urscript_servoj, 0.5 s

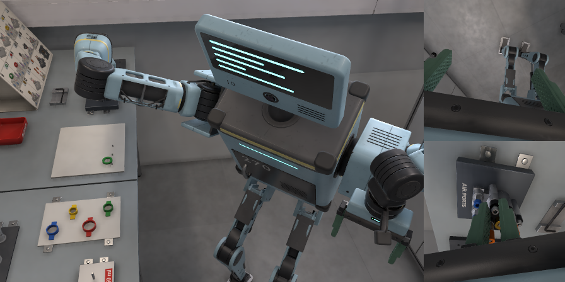R joints 146 41 81 101 79 68 -28, 44 -745 87, -7 -20 -98, 90 -43 2, 14. L joints 31 128 30 129 -43 85 -133, 319 292 244, 0 0 -100, 0 -100 0, 110. Torso joints 366. Base. Camera 909 260 951, -65 -38 -66, -53 85 3
servoj([2.5452, 0.7149, 1.4113, 1.7561, 1.3787, 1.1936, -0.4873]) # right
rq_move(223) # right
servoj([0.5353, 2.2370, 0.5170, 2.2532, -0.7473, 1.4902, -2.3158]) # left
rq_move(0) # left
set_torso([0.366])
set_base([0.000, 0.000, 0.0000])

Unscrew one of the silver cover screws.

servoj([2.5390, 0.7157, 1.4111, 1.7579, 1.3887, 1.1975, -0.4708]) # right
rq_move(255) # right
